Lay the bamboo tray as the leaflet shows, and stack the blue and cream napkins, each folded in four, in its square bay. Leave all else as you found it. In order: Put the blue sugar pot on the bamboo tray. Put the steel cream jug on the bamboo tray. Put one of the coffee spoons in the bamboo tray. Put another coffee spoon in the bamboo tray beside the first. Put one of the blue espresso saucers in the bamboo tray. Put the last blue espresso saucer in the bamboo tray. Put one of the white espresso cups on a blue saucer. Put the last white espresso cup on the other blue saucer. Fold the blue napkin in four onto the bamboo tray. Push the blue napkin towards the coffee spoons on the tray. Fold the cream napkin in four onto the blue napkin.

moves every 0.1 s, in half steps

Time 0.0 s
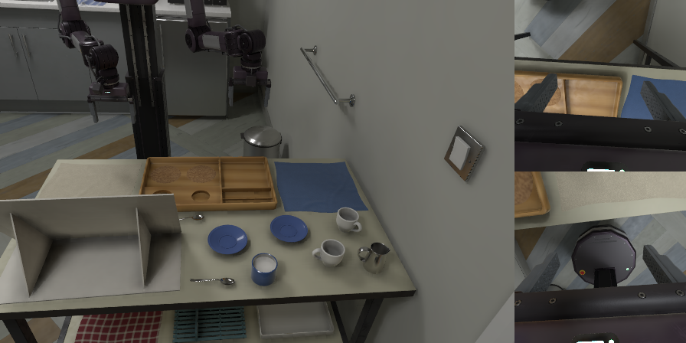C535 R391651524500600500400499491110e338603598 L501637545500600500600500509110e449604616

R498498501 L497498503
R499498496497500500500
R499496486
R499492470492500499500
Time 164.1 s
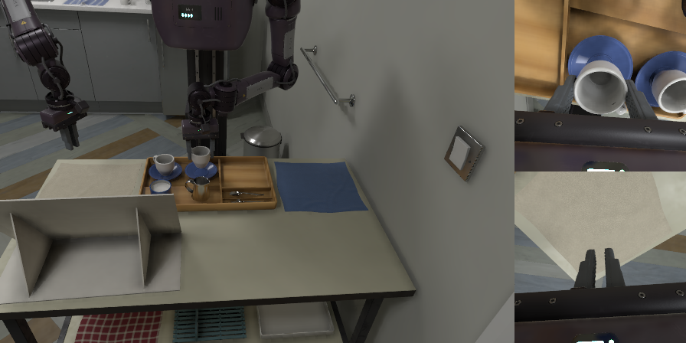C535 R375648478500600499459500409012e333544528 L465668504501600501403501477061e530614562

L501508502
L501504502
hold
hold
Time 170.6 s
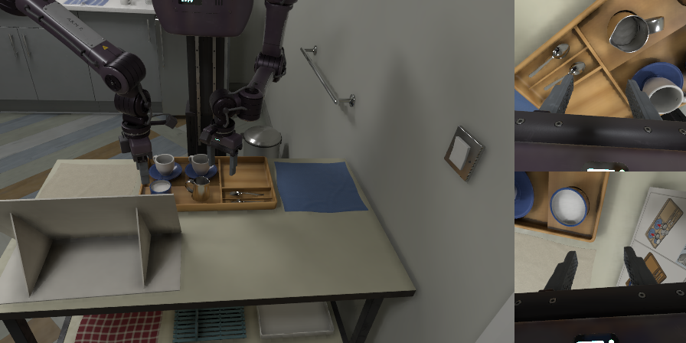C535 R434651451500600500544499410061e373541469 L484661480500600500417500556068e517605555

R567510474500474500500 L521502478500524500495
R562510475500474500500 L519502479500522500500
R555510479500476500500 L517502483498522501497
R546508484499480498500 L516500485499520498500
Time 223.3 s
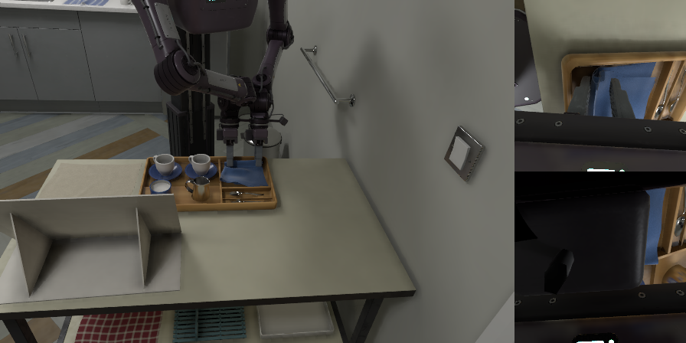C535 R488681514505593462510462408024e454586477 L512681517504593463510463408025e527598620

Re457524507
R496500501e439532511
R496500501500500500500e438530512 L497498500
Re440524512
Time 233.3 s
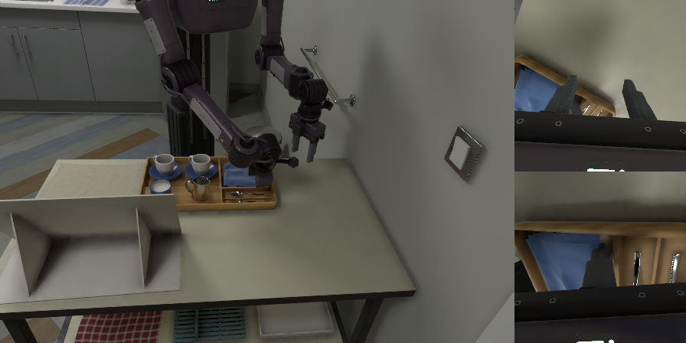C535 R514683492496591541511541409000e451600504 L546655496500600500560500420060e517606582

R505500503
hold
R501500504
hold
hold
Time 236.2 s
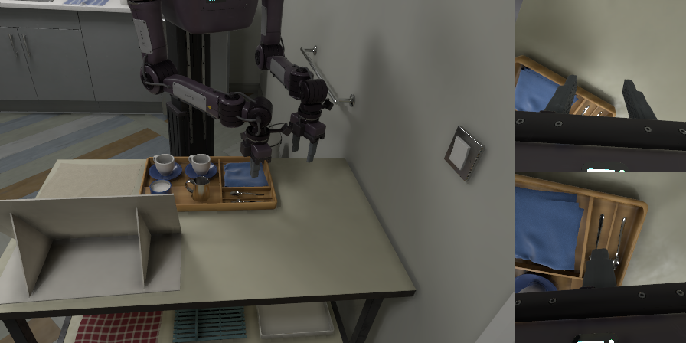C535 R509664478500600504538503408000e432606519 L546655496500600500560500420060e517606582

R481470454496476498540
R483472457496476498540
R482476465497480500529
R487482474497486500500
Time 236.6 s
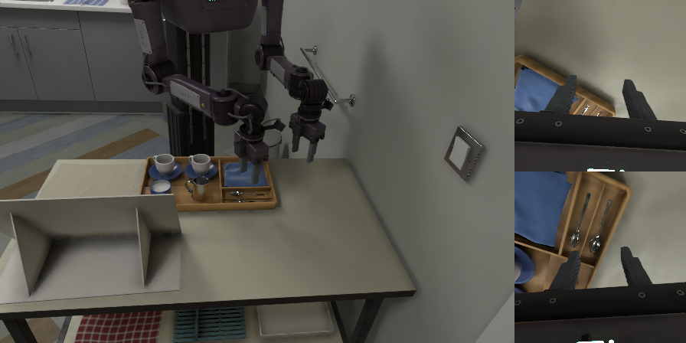C535 R504657467501600501556501417059e433606519 L546655496500600500560500420060e517606582

R491486482497490500500
R495490491
R497496497
hold
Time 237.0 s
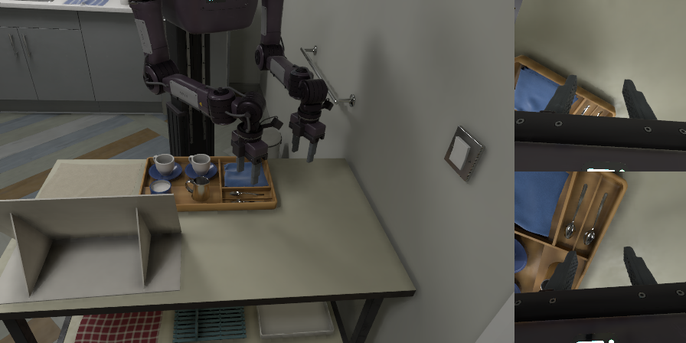C535 R503656464501600500559500420060e434606518 L546655496500600500560500420060e517606582

hold
hold
B500500498
B500499492
B500498485
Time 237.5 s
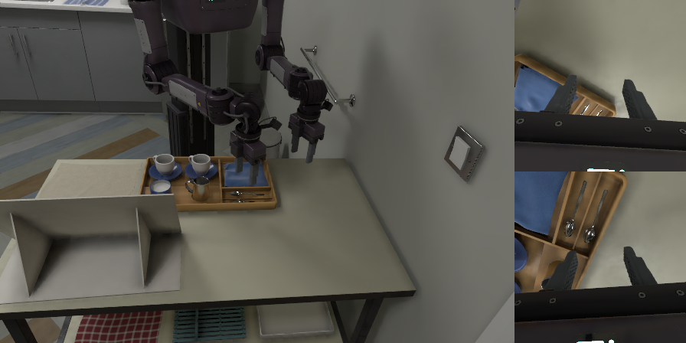C535 R501656463501600500558500419060e433606519 L545655494500600500558500419060e517606581

B500497477
B500496469
B500494462
B500494456
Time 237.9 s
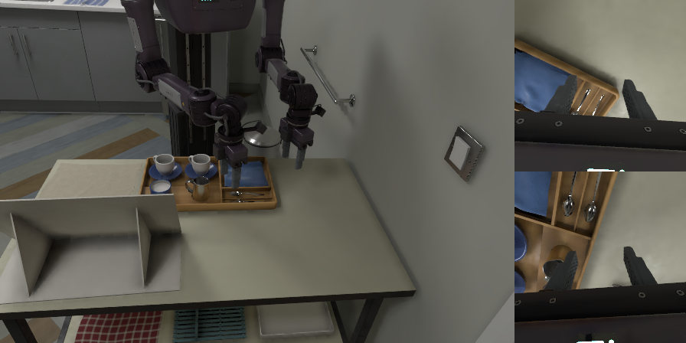C535 R489656458501600500549500413060e427606520 L535655485500600500550500413060e517606575

B499493450
B499492444
R498498504 B500492439
B500491434
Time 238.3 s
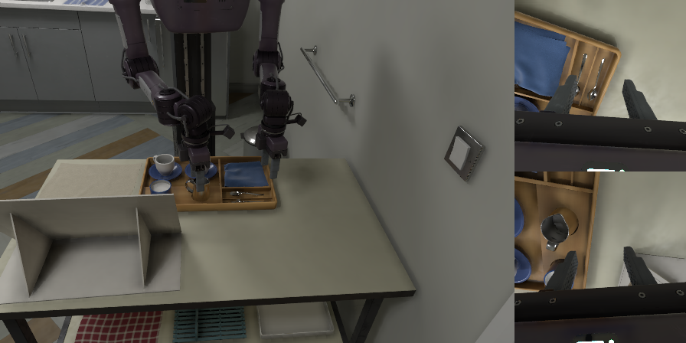C535 R466656453501600500533500406060e417606525 L516655471500600500533500406060e514606563

B499490429
B499490426
B499490424
B499489421
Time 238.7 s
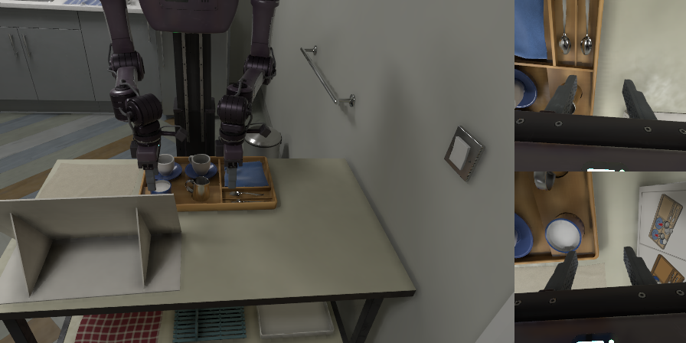C535 R439656452501600500513500401060e405606533 L492655459500600500513500401060e508606549

B499489420
B499489419
B499489419
B499489420
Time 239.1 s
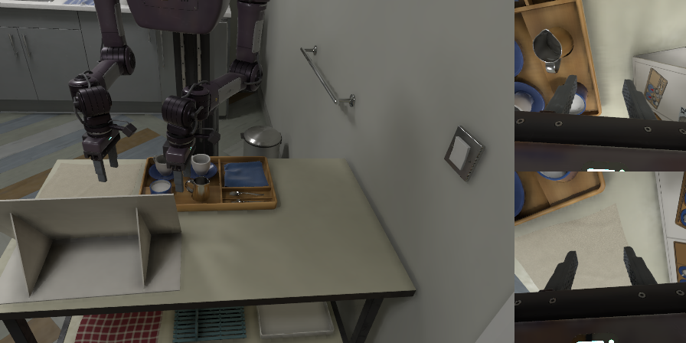C535 R402656460501600500485500401060e393606546 L455655452500600500485500401060e498606535

B499490421
B499490423
B500490426
B500491431
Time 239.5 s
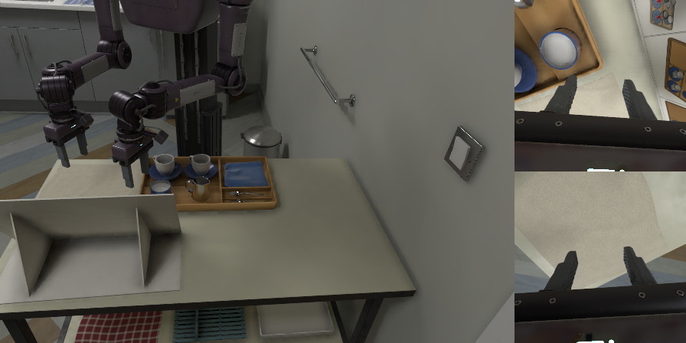C535 R375656474501600499462500408060e386606560 L424655454500600500462500407060e485606524

B499491435
B499491439
B500492444
B500494450
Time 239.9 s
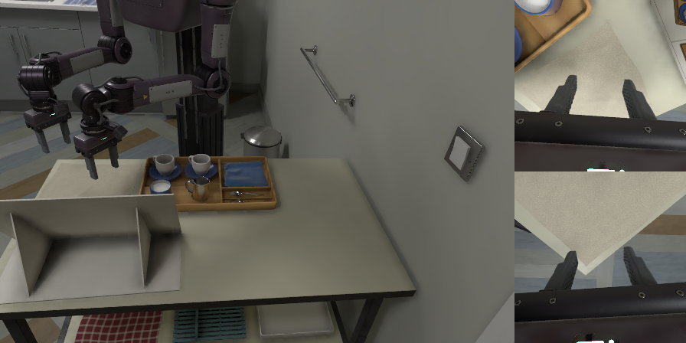C535 R358656488500600499447500415060e383606572 L403655460500600500447500415060e473606518

B500494456
B500495463
B500496470
B499497477
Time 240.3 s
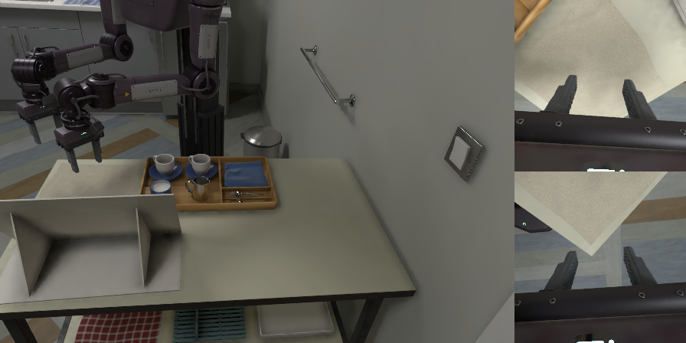C535 R347656500500600499437500423060e382606580 L388655466500600500437500422060e465606516

B500498485
B500499493
hold
hold
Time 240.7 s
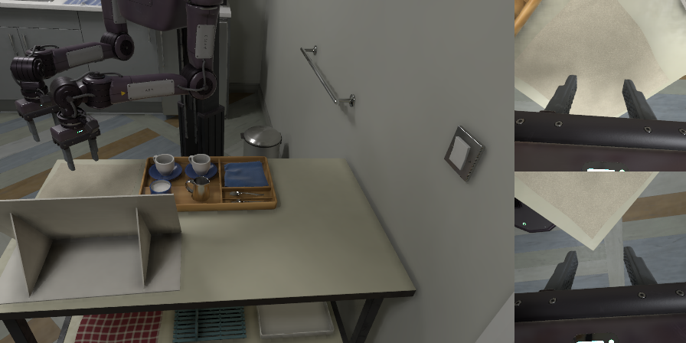C535 R345656502500600499435500424060e382606582 L386655468500600500435500424060e463606515

hold
hold
hold
R502500499500498500500 L504502505500498500500
R503504495500494500500 L507506505500494500500
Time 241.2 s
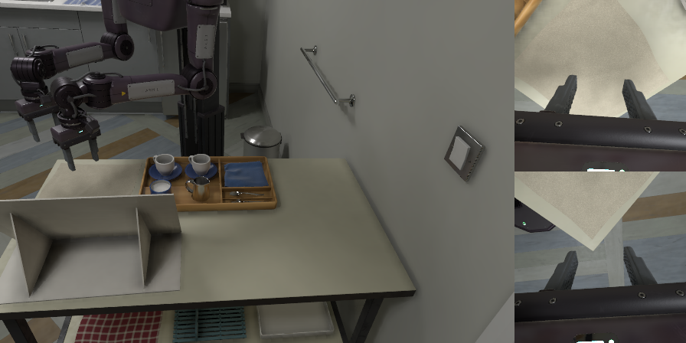C535 R345656502500600499435500424060e382606582 L386655468500600500436500423060e463606515

R504508489500488500500 L512510506500488500500
R506512485500484500500 L516512510500484500500
R511516481500480500500 L518516513500482500500
R511518478498478501500 L521520514500478500500
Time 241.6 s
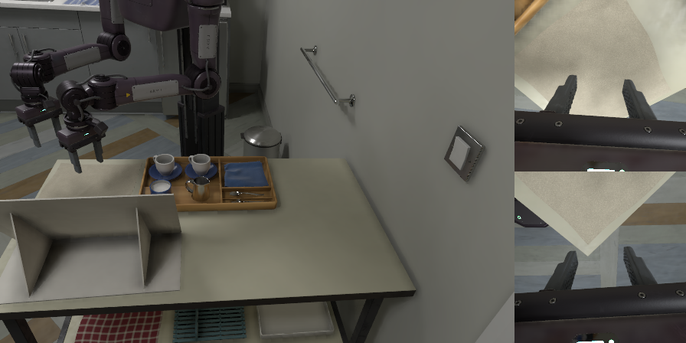C535 R346658499500600500443500418060e379605579 L389658469500600500444500417060e466606517

R510520477498478501500 L523520515500476500500
R510520474500478500500 L524520520500478500500
R510520474500476500500 L522520518498478501500
R510520474499476498500 L524522517500476500500
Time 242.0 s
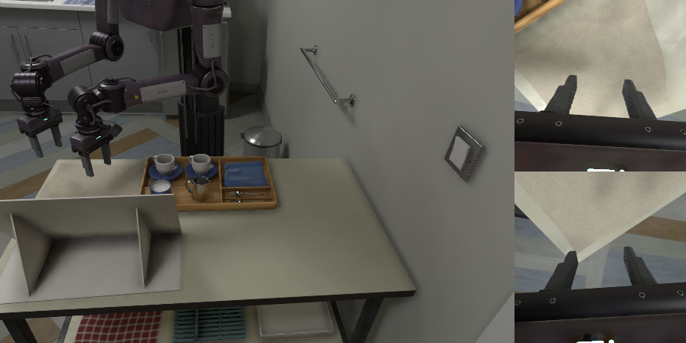C535 R348664492500600500461500408060e374604575 L394663473500600500461500408060e471606520

R508520475500476500500 L523522515500476500500
R510520474500476500500 L523520515500476500500
R508520475498476501500 L523520515500478500500
R510518474497476500500 L523520515500478500500
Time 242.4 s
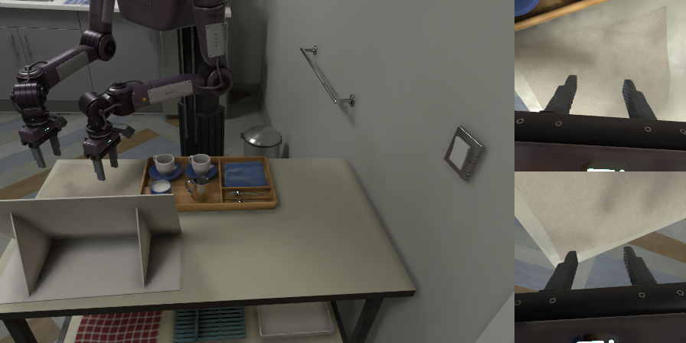C535 R350669486500600500479500402060e369602570 L399668476500600500479500402060e475605524

R510518474499476498500 L521520516500476500500
R510520474500478500500 L518518516500476500500
R510520474500478500500 L521520516499476498500
R510522474500476500500 L523520515499478498500
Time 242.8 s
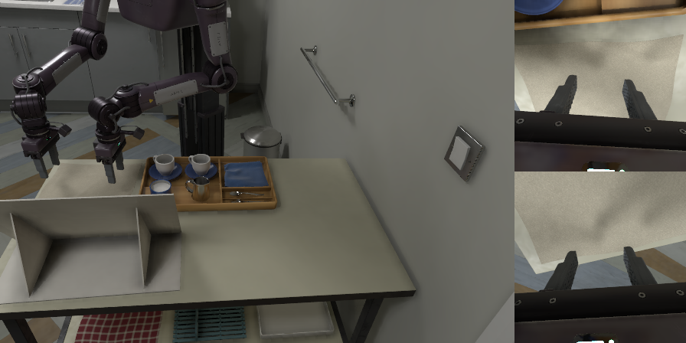C535 R352674480500600500497500400060e365599564 L403673479500600500497500400060e478605527

R511524478498480501500 L520524515500482500500
R509526485497484500500 L514528511500484500500
R504530492 L509532508500490500500
R500532500500498500500 L505532503
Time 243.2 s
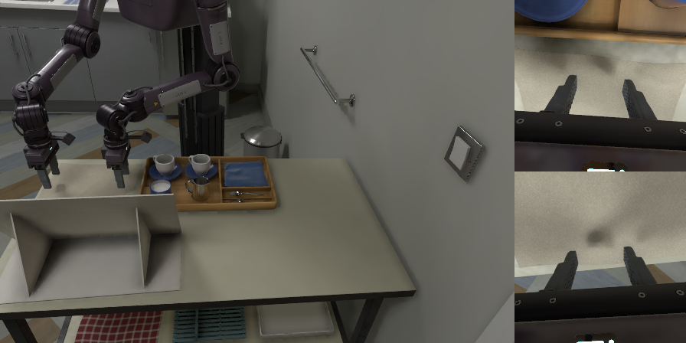C535 R354680476501600499509499400060e362596558 L407679481500600500509500400060e479604531

R500524503 L503526503
R501514502 L501516502
R502504499 L500508500
R501500502
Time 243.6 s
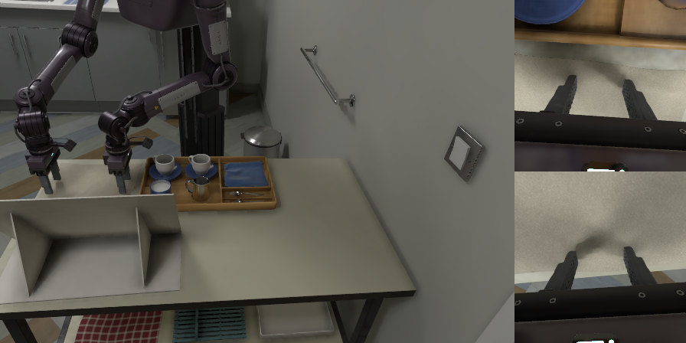C535 R353684476500600500509500400060e362595556 L407684481500600500509500400060e477604531

hold
hold
R500502503 L501502504
R501508504 L501508502
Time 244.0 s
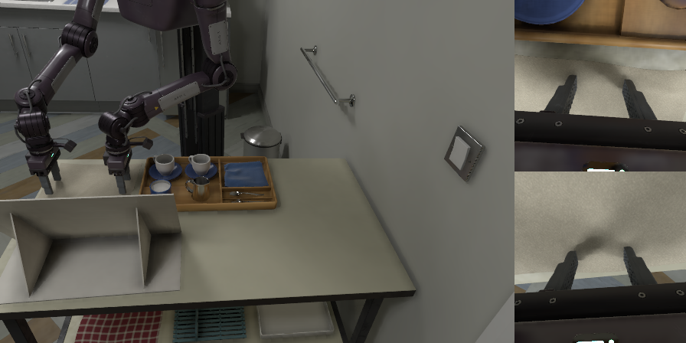C535 R353685476500600500509500400060e361595556 L407684481500600500509500400060e477604531

R501510504 L501510502
R503508503 L498508501
R501506502 L500506503
hold
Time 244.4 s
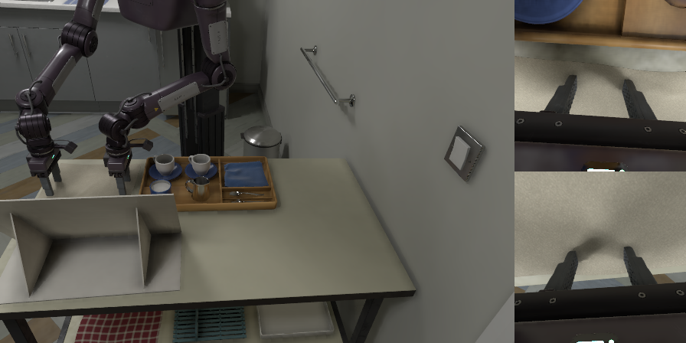C535 R354686476500600500509500400060e361594555 L407685481500600500509500400060e476604532

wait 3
R501504504
R501504504500500500490 L501506502500500500490
R501504504500500500490 L501504502500500500490
R501504504500500500490 L503504503500500500490
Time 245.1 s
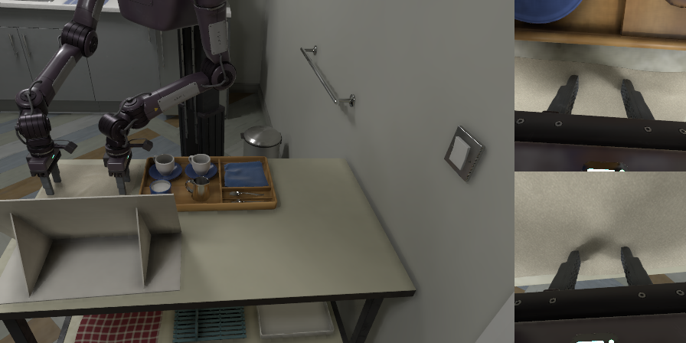C535 R353686476500600500510500400050e361594555 L407685481500600500509500400050e476604531

hold
hold
hold
R501506504500500500492 L504504502500500500493
hold
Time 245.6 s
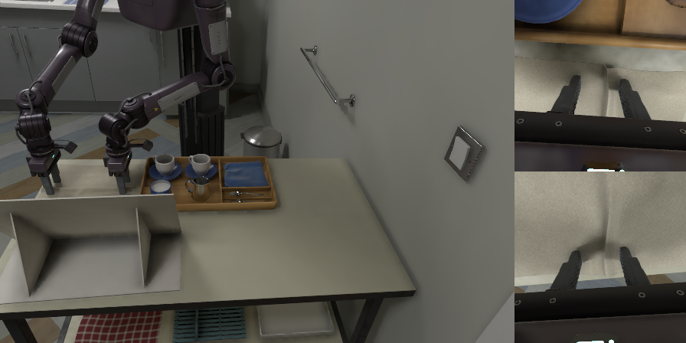C535 R353686476500600500510500400050e361594555 L407685481500600500509500400050e476604532

R501504504 L503506503
hold
hold
L504504502
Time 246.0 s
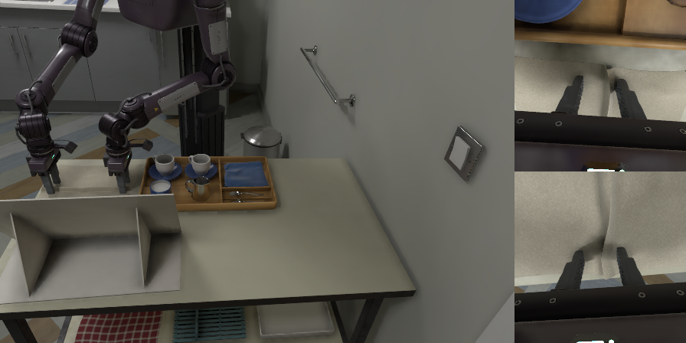C535 R353686476500600500510500400042e361594555 L406685481500600500509500400043e476604532

R501506504500500500493 L504504502500500500491
hold
R501504504 L503506503500500500503
hold
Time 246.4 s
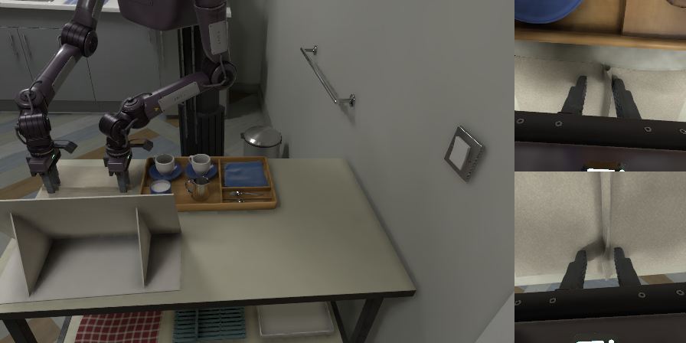C535 R353686476500600500510500401035e361594555 L407685481499600500509500400034e476604532

R501504504500500500492 L504504502500500500493
R501506504
hold
R501504504 L501506502499500498490
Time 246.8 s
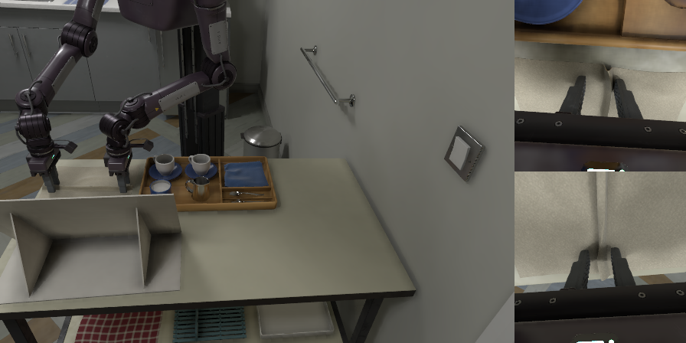C535 R353686476500600500510499401028e361594555 L407685481499600500509500400033e476604532

L501506502500500497490
L504504502
R501506504500502500492 L504504502500500500493
hold
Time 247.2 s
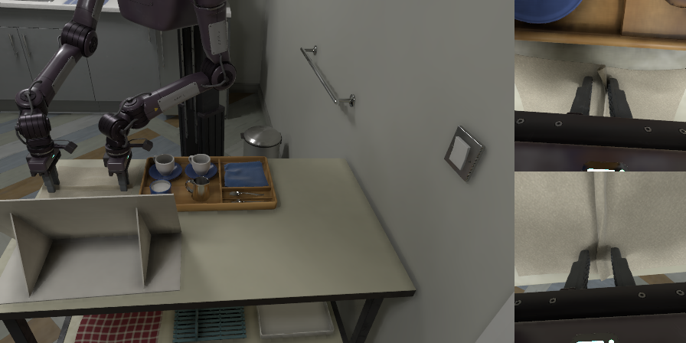C535 R353686476500600499510499400028e361594555 L407685481500600500509500400020e476604531

L503506503
R501504504
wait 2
L503504503500500500505
R501506504
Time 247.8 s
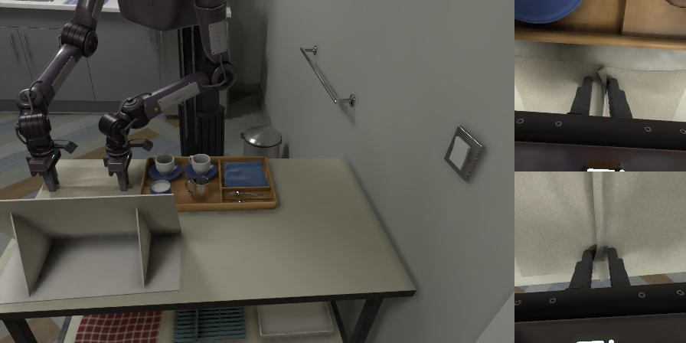C535 R353686476500600499510499400020e361594555 L407685481500600500509500400020e476604532

hold
hold
R501504504500500500493 L504506502500500500490
hold
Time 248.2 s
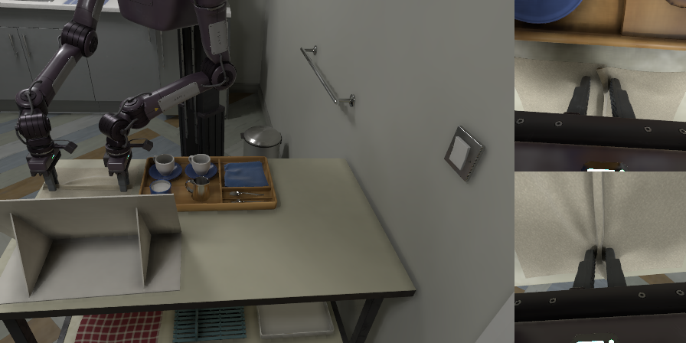C535 R353686476500600499510499400013e361594555 L407685481500600500509500400025e476604532

hold
hold
R501506504 L503504503500500500497
hold
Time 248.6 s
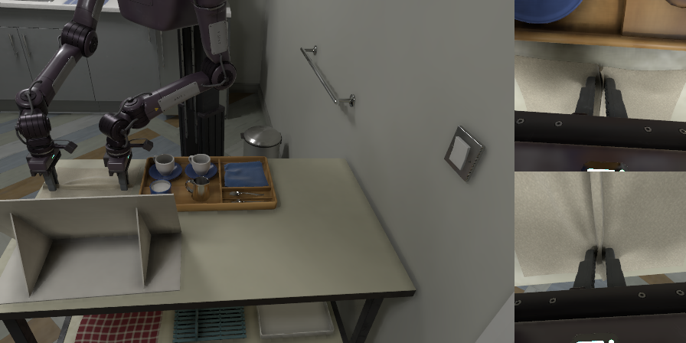C535 R353686476500600499510499400013e361594555 L407685481499600500509500400013e476604532

R501506504500500500505
R501504504 L503506500
R501504504500500500494 L503506500502500499494
R501504504500500500494 L503506503499500498494
R501506504500500500492 L503504503499500498495
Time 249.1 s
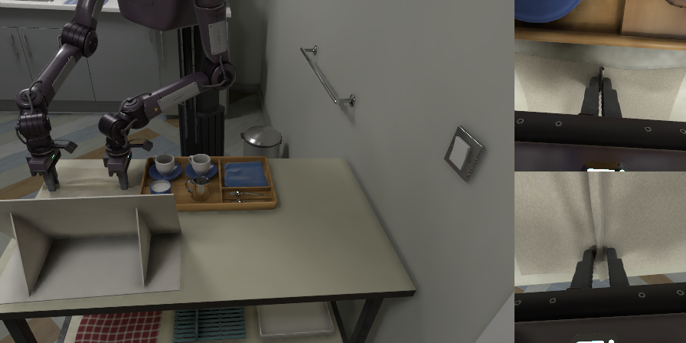C535 R353686476500600499510499401018e361594556 L406685481500600500509500400004e476604531

R501506504500502500491
R501506504500502500491
R501504504500500500495 L503506503
hold
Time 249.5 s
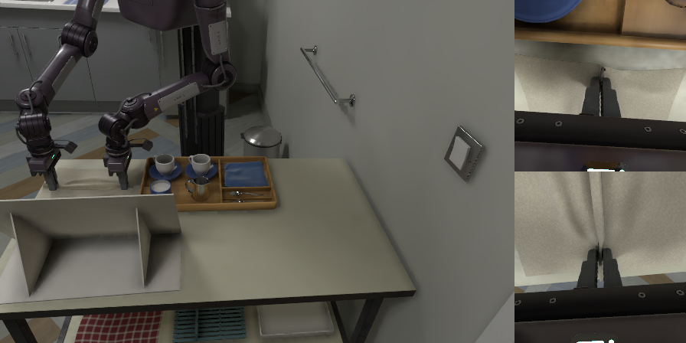C535 R353686476500600499510499400008e361594556 L406685481500600500509500400002e476604531

hold
R501506504
L503504503
hold
R501504504
L503506503
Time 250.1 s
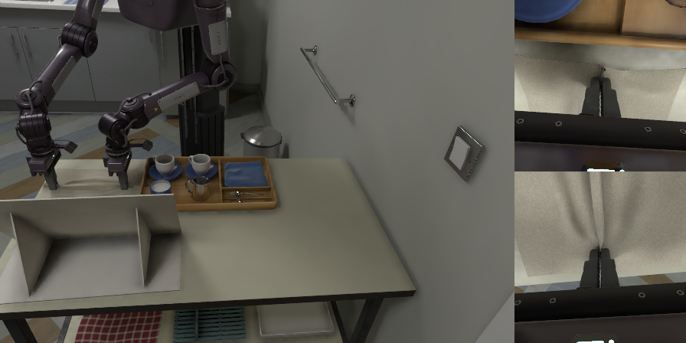C535 R353686476500600499510499400003e361594556 L406685481500600500509500400002e476604531

hold
R501506504
L503504503
hold
R501504504 L503506503
hold
hold
R501506504 L503504503
hold
hold
R501504504 L503506503
hold
hold
R501506504
L503504503
hold
R501504504
L503506503
hold
R501506504
L503504503
hold
R501504504 L503506503
hold
hold
R501506504 L503504503
hold
hold
R501504504 L503506503
hold
hold
R501506504
L503504503
hold
R501504504
L503506503
hold
R501506504
L503504503
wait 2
R502504506 L503502503
R504500505500502500500 L503498503500502500500
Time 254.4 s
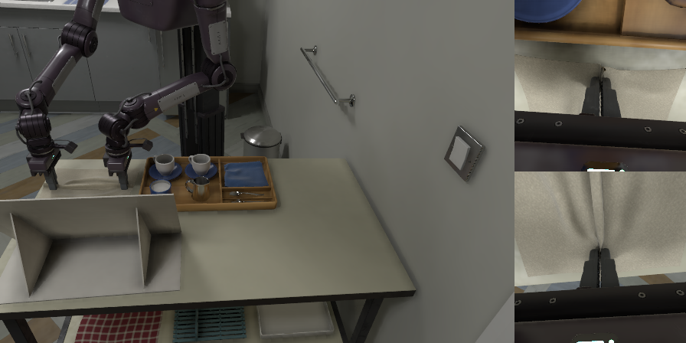C535 R353686476500600499510499400003e361594556 L407685481500600500509500400002e476604531

R502494506 L503492503
R501488504 L501486502
R501480502 L500480503
R501476502 L500476503
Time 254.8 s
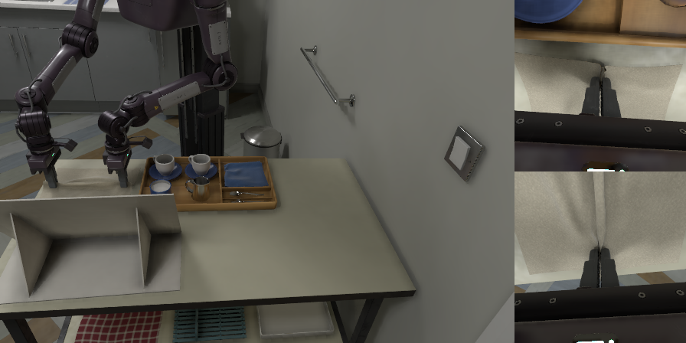C535 R354684476500600499509499400003e361595557 L406683481500600500509500400002e478604531

R501474502 L502474499
R503472500 L502472499
R500470500499500498500 L500470500
R499470498 L500472500
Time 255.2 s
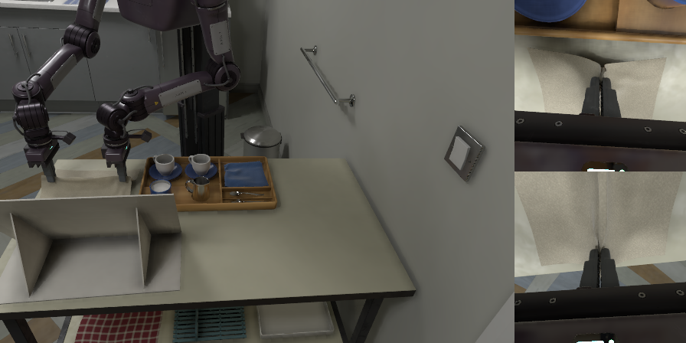C535 R354677476501600499509499400003e362596559 L407677481500600500509500400002e480604530

R500470497 L500472497497500500500
R502470496498500501500 L500472497
R502472496497500500500 L502472496497500500500
R502472496 L502470496
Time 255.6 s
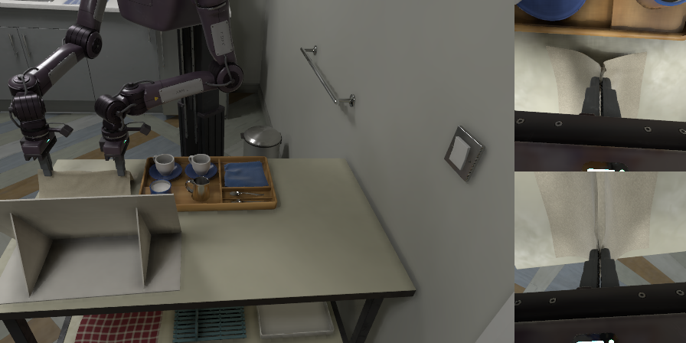C535 R354671474501600497509497400003e363597560 L407670480500600498509498400002e483604527

R502470496497500500500 L503470495497500500500
R502470496 L503472495
R502470496497500500500 L502472493497500500500
R502470493497500500500 L502472493497500500500
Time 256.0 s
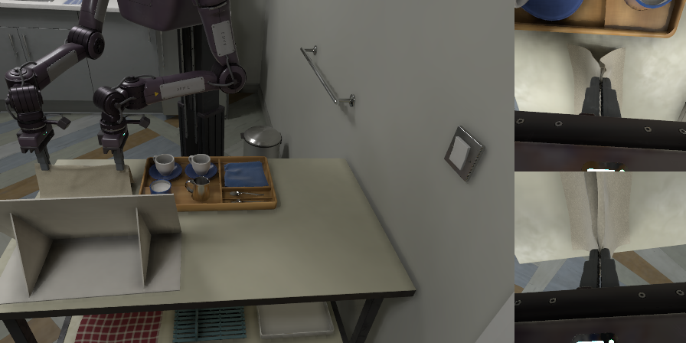C535 R354665473501600495509495401003e365597560 L407664478500600496509496400002e485604524

R501474494497500500500 L501474494497500500500
R501476494497500500500 L502476496497500500500
R502482496 L502480496497500500500
R502484496497500500500 L500482497497500500500
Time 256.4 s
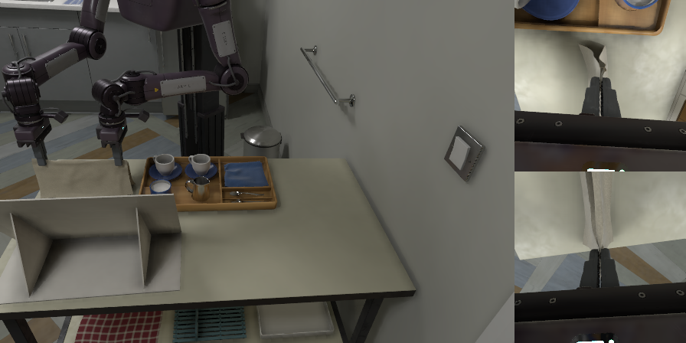C535 R354660471501600494509494401003e367597559 L407659477500600494509494401002e487603521

R502488499 L502488499
R501492502 L502492499
hold
hold
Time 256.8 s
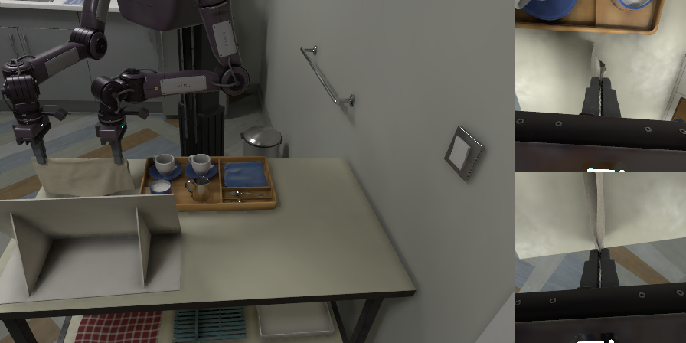C535 R354658471501600493509493401003e367597559 L407657476501600494509494401002e487603520

hold
hold
hold
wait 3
L501500504
